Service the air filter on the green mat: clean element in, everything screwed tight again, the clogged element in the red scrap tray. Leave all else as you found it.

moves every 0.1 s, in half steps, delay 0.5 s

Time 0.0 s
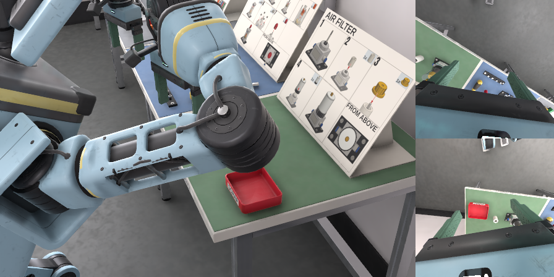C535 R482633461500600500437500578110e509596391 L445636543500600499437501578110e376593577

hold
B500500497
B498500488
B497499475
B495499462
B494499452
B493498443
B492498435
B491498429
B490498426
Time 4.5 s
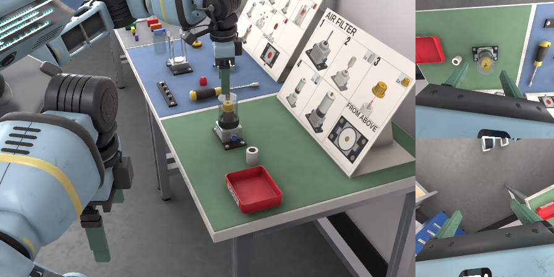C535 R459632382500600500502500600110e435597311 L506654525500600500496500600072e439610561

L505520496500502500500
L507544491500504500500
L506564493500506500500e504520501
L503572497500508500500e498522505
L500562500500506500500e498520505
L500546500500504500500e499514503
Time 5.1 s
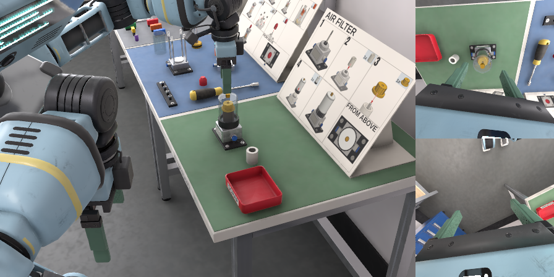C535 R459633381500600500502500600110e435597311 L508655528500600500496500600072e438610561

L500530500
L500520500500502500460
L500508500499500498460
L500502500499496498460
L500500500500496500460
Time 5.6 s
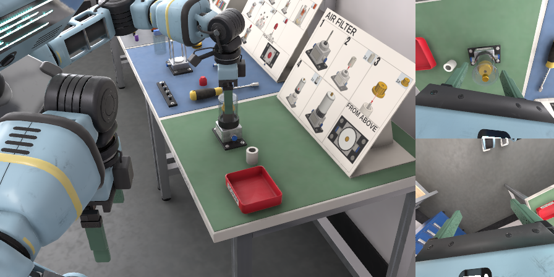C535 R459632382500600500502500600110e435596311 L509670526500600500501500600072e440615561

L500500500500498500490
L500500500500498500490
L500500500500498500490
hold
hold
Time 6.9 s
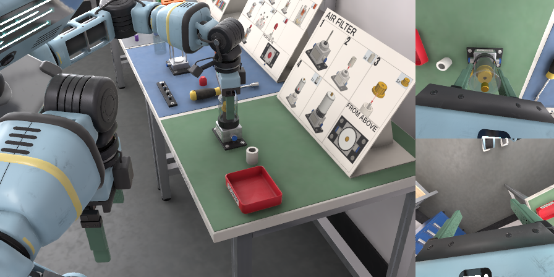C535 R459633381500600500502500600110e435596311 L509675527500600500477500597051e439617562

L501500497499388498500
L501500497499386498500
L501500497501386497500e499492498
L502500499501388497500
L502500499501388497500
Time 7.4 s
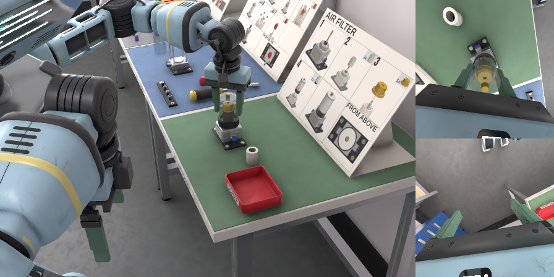C535 R459633382500600500502500600110e435596311 L508675527499600500404499526051e440616561

L504500499501386497500
L504500499501386497500e501492497
L504500499501388497500
L502500499502388499500
L502500499502388499500
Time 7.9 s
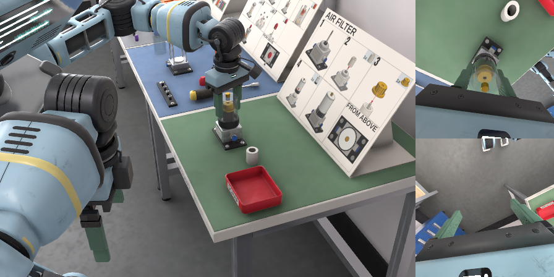C535 R459632381500600500502500600110e435596311 L508675527499600500430499428051e440615561

L502500499502388499500e501492497
L503500501502386499500
L503500501502386499500
L503500501502386499500
L503500501502388499500e501492497
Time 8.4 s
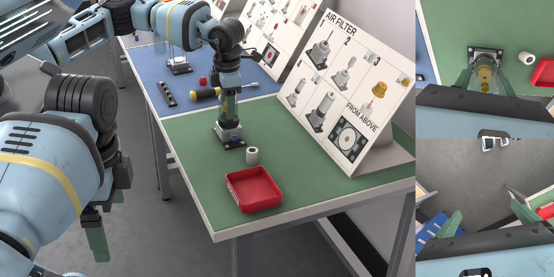C535 R459633381500600500502500600110e435596311 L508675527499600499529499404051e439615561

L503500501503390501500
L503500501503404501500
L501500502503426501513
L500500500503460501500
L500500500501494502500
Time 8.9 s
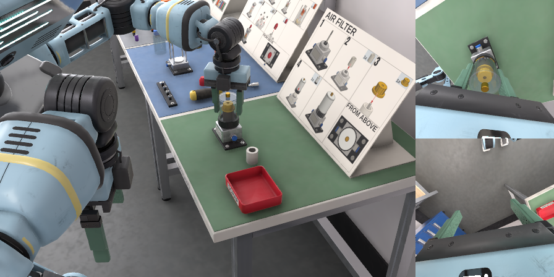C535 R459632381500600500502500600110e435596311 L508675526500600499598500480051e439614561

L500500500500542500500e503494497
L500500500500584500500
L500500500500604500500
L500500500500608500500
L500500500503608501500
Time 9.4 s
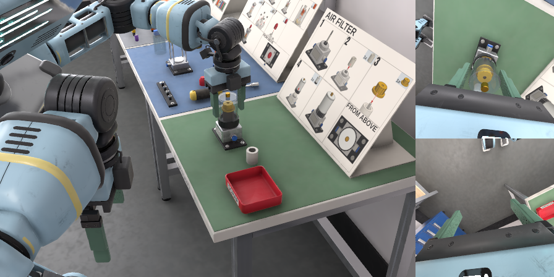C535 R459633381500600500502500600110e435596311 L509675526500600500590500543064e439613561

L500500500502608499500e500500500
L500502500500610500500
L500500500500610500500
L500500500501608502500e500504500
L500500500500608500500
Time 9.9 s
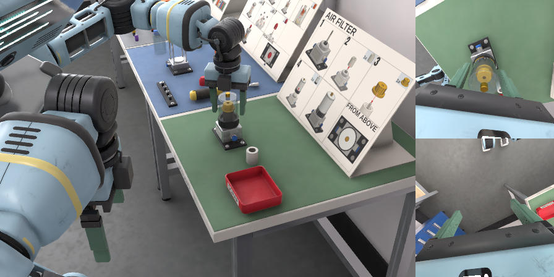C535 R459632381500600500502500600110e435596311 L509675526500600500593500463064e439613561

L500500500500608500500
L498500501500608500500e500500500
L500500500500608500500
L500500500500608500500
L500500500501608502500
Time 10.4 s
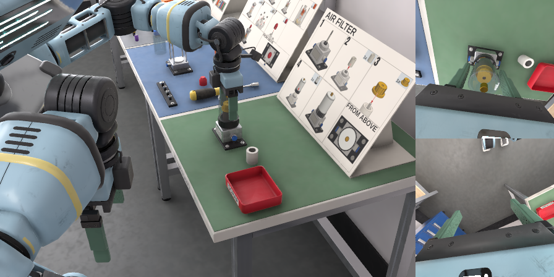C535 R459633381500600500502500600110e435596311 L509675526500600500516500401064e440614561

L501500502501610502500e503498497
L500500500500610500500
L500500500500606500500
L500500500500588500500
L502500499500564500460
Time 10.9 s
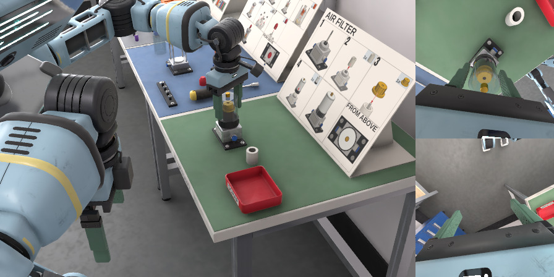C535 R459632381500600500502500600110e435596311 L509675526500600500424500435064e439615562

L500500500500534500460
L500500500500504500460
Re501500502 L502500499500458500490e501492497
L502500499499414498490
L502500499499394498490
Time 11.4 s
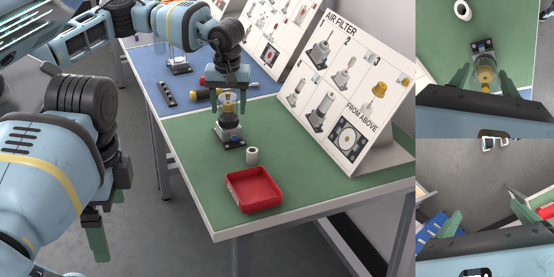C535 R459633381500600500502500600110e435596311 L509675527500600500402500521064e439616562

L502500499499390498500
L502500499499392498500e499492498
L502500499499392498500
L502500499501390497500
L502500499501390497500
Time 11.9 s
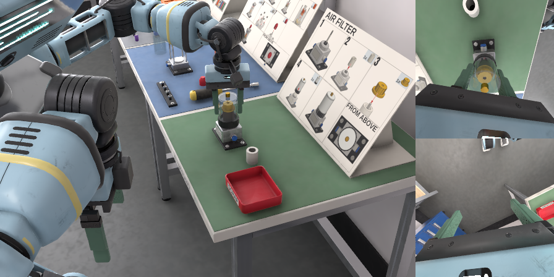C535 R459633381500600500502500600110e435596311 L508675527500600500401500489051e439616562

L502500499501392497500e496494501
L502500499501392497500
L502500499501392497500
L502500499501392497500e498496501
L502500499502392499500
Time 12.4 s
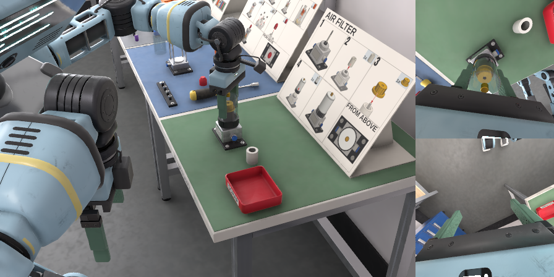C535 R459632382501600500502500600110e435597311 L508675527499600500459499409051e440615561

L502500499502390499500
L502500499502390499500e501492497
L502500499502392499500
L502500499502392499500
L502500499502394499500
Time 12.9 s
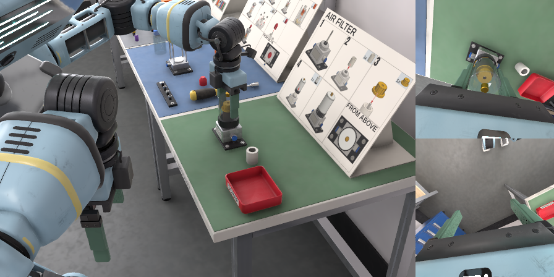C535 R459632381500600500502500600110e435596311 L508675527499600499556500417051e439614561

L502500499502412499500e503494497
L502500499502436499513
L502500499502466499500
hold
hold
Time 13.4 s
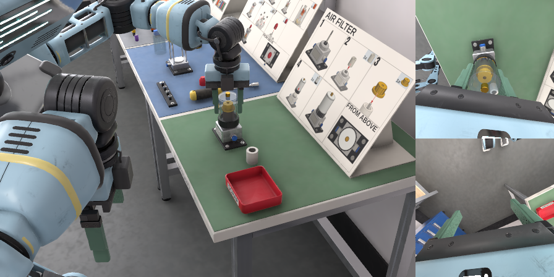C535 R459632382500600500502500600110e435596311 L508675527500600499600500506051e439613561

L498500501501548502500
L500500500501592502500
L500500500500608500500e500500500
L500500500500608500500
L498500501500608500500
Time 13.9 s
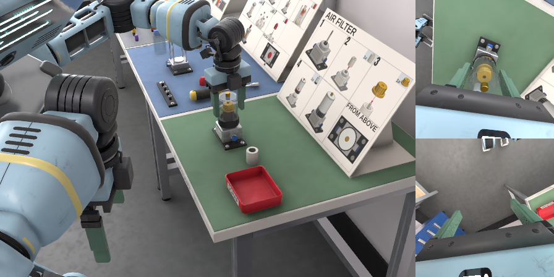C535 R459633381500600500502500600110e435596311 L509675526500600500590500544064e439612561

L500500500500608500500
L500500500500608500500e500500500
L500500500500608500500
L500500500500610500500
L500502500502610499500
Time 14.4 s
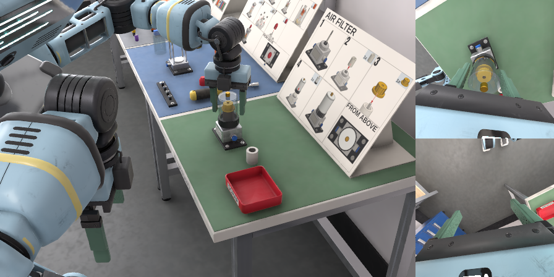C535 R459633381500600500502500600110e435596311 L509675526500600500592500461064e439613561

L500500500500608500500e500502500
L500500500501608502500
L500498500500608500500
L500500500500608500500e500500500
L501500502500608500500
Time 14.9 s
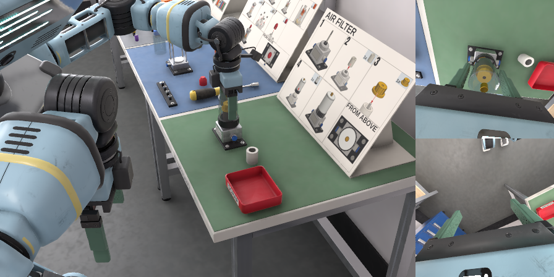C535 R459633381500600500502500600110e435596311 L509675527500600500514500401064e439614561

L500500500500608500500
L500502500501608502500
L500500500500606500500e503498497
L500500500500586500500
L500500500500562500460
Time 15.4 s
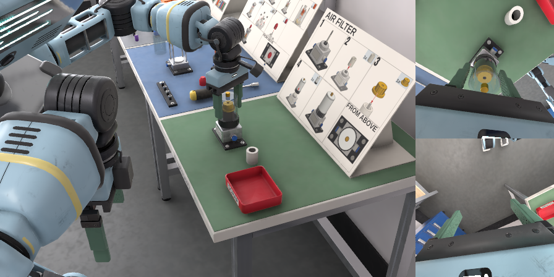C535 R459632381500600500502500600110e435596311 L509675527500600500423500437064e439615561

L500500500500532500460
L500500500500500500460
L503500501500450500490
L502500499500408500490
L502498499499390498490e501492497
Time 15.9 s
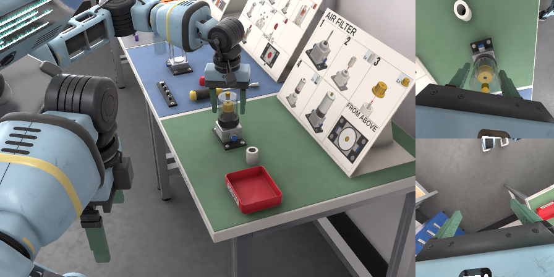C535 R459633381500600500502500600110e435596311 L509675526500600500402500522064e439616562

L502500499499386498500
L502500499499386498500
L500500500499386498500
L500500500501386497500e498496501
L500500500501388497500
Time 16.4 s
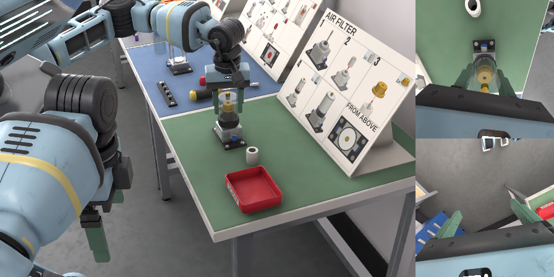C535 R459632381500600500502500600110e435596311 L508675527500600500401500485051e439616562

L500500500501388497500
L500500500501386497500e501490497
L500500500502386499500
L500500500502386499500
L500500500502386499500
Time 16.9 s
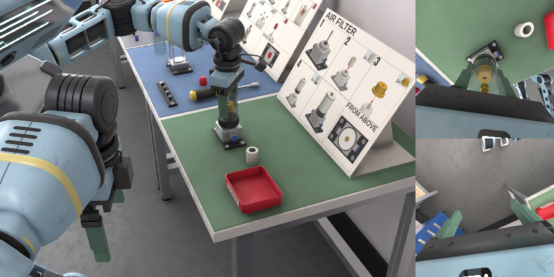C535 R459632382500600500502500600110e435596311 L509675527499600500466500406051e440615561

L500500500502388499500
L502498499502388499500e501492497
L502498499502386499500
L501496497502386499500
L502494499502390499500e499490498
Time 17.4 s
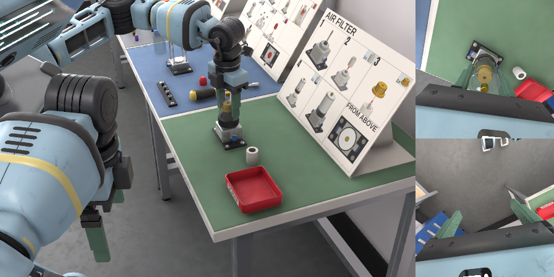C535 R459632382500600500502500600110e435596311 L509675527500600499567500425051e439614561

L502494499502412499500
L501494497500438500500
L500498500500466500500
hold
hold
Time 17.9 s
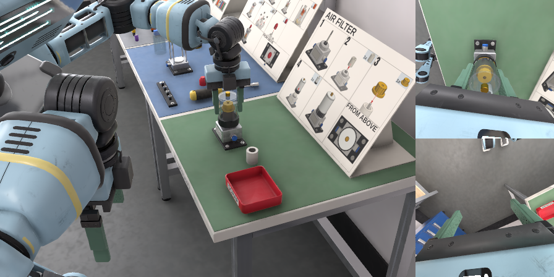C535 R459633382500600500502500600110e435596311 L508674527500600499597500522051e439613561

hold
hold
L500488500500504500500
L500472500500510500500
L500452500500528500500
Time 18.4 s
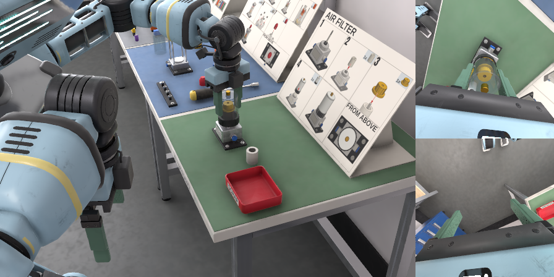C535 R459633381500600500502500600110e435596311 L509674527500600500581500558051e439612561

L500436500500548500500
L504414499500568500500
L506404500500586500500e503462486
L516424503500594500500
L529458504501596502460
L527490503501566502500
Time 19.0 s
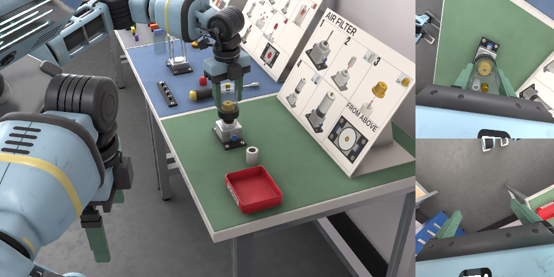C535 R459633381500600500502500600110e435596311 L509666527500600500589500545052e439610561

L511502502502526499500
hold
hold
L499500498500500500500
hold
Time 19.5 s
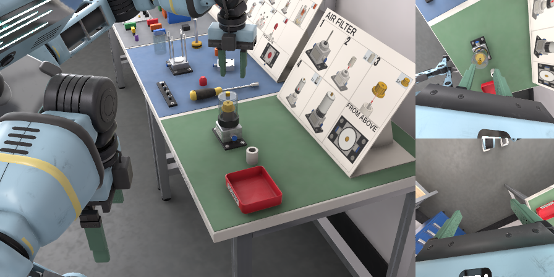C535 R459632381500600500502500600110e435596311 L513648527499600500594500467033e442603557

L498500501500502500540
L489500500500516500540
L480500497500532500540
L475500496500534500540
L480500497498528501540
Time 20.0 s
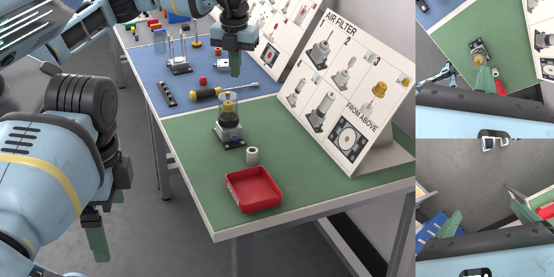C535 R459633381500600500502500600110e435596311 L514648527500600500592500462000e442604556

L489500500498516501500
L496502501500506500500
L500500500
hold
hold
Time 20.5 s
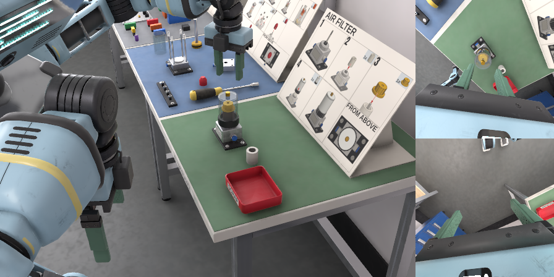C535 R459633381500600500502500600110e435596311 L509648527500600500582500443054e440604558

hold
L500526500
L500556500
L500580500
L502588499
L500578500e501520504
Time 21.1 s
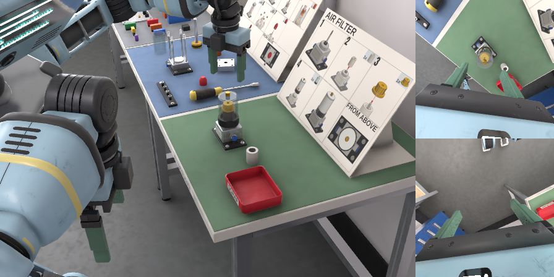C535 R459633381500600500502500600110e435596311 L509648527500600500579500439072e439605559

L500558500e503512501
L500538500500500500500e503514501
L500524500500500500460
L500512500500498500460
L500502500500496500460
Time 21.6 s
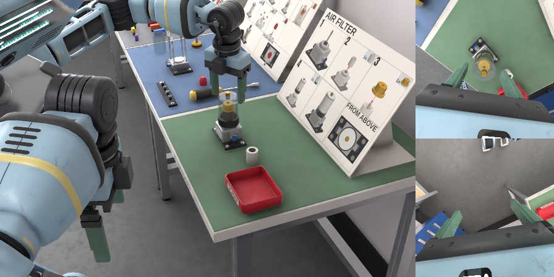C535 R459633381500600500502500600110e435596311 L509666527500600500580500439072e439611561

L500500500500498500460
L502500499500500500490
L502500499500500500490
L502500499500500500490
hold
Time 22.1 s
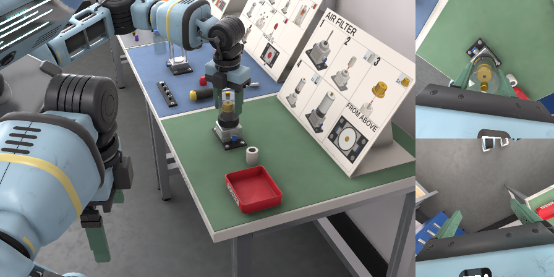C535 R459633382500600500502500600110e435596311 L509674527500600500580500440052e439614561

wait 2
L502498499500464500500
L502498499500426500500
L501496497500410500500
L502494499500404500500e501492497
L502494499500418500500
L502494499500434500500
L502494499500458500500
L501494497500480500500
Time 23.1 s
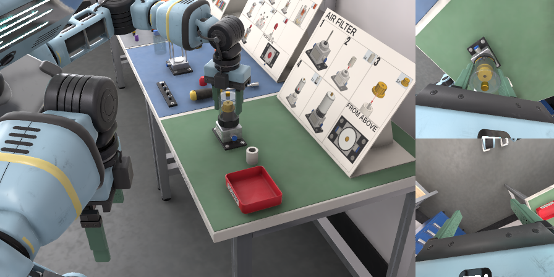C535 R459632382500600500502500600110e435596311 L508674527500600500589500454051e439614561

hold
L502494499
hold
hold
L500488500500504500500
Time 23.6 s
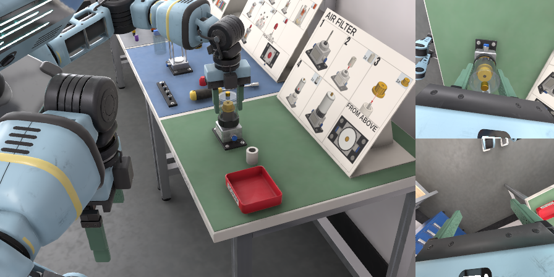C535 R459632382500600500502500600110e435596311 L508673527500600500598500521051e439613561

L500474500500510500500
L500456500500522500500
L500440500500538500500
L502418499500558500500e499466492
L504404501500572500500
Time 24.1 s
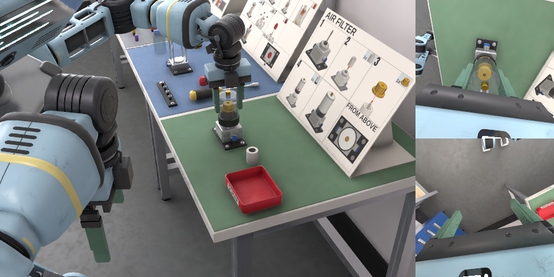C535 R459633381500600500502500600110e435596311 L509673527499600500597501524051e440613561

L515420501500578500500
L529454504500580500500
L547500506500586500500
L560540508502592499500
L567570509502588499500
